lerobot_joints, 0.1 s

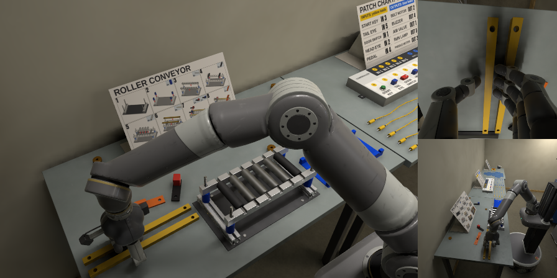R joints -32 42 24 84 -39 68 41, 483 467 828, 3 0 -100, 100 3 3, 27, tips 0 -26 176, 30 24 178, 0 24 178, -30 24 178. Torso joints 630. Base. Camera -20 523 1635, 64 -38 -67, -52 -85 -1
{"j1.pos": -32.2, "j2.pos": 41.8, "j3.pos": 24.1, "j4.pos": 84.1, "j5.pos": -38.8, "j6.pos": 67.6, "j7.pos": 41.5, "grip.pos": 18, "thumb_x.pos": 0.0, "thumb_y.pos": -26.1, "thumb_z.pos": 175.7, "index_x.pos": 30.3, "index_y.pos": 24.2, "index_z.pos": 177.9, "middle_x.pos": 0.0, "middle_y.pos": 24.2, "middle_z.pos": 178.2, "ring_x.pos": -30.3, "ring_y.pos": 24.3, "ring_z.pos": 178.2, "t1.pos": 630.4, "forward.pos": 0.0, "left.pos": 0.0, "turn_left.pos": 0.0}

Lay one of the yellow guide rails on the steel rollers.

{"j1.pos": -32.3, "j2.pos": 41.6, "j3.pos": 24.1, "j4.pos": 84.8, "j5.pos": -38.7, "j6.pos": 66.9, "j7.pos": 42.0, "grip.pos": 18, "thumb_x.pos": 0.0, "thumb_y.pos": -26.8, "thumb_z.pos": 175.8, "index_x.pos": 30.3, "index_y.pos": 23.6, "index_z.pos": 177.9, "middle_x.pos": 0.0, "middle_y.pos": 23.6, "middle_z.pos": 178.2, "ring_x.pos": -30.3, "ring_y.pos": 23.7, "ring_z.pos": 178.2, "t1.pos": 630.3, "forward.pos": 0.0, "left.pos": 0.0, "turn_left.pos": 0.0}
